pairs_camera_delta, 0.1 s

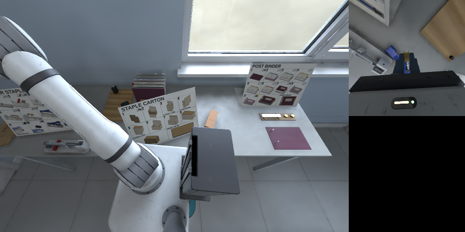R -521 29 780, 0 53 85, 70 -61 38, 12. Base. Head -85 58. Camera 793, 0 -53 -85

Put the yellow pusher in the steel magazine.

position x=-13 y=+10 z=-10 rotation rx=-0.5 ry=-4.5 rz=-7.2 grip=-4 | base forward=+0 left=+0 turn_left=+0.0
